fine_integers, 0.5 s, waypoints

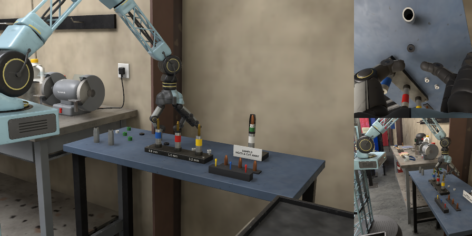R 724 -14 70, 0 0 -100, 92 -38 0, 34, tips 0 -30 158, 30 123 159, 0 27 160, -30 124 157. Camera -339 -1160 449, 68 70 -20, 72 -69 0
72426,-1448,7016,-26108,-17403,0,3371,0,-2991,15812,3034,12274,15881,0,2710,16021,-3034,12434,15675

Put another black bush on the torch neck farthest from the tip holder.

72234,273,3494,-26068,-17484,-35,3354,0,-2974,15833,3034,12507,15657,0,2666,16013,-3034,12371,15752
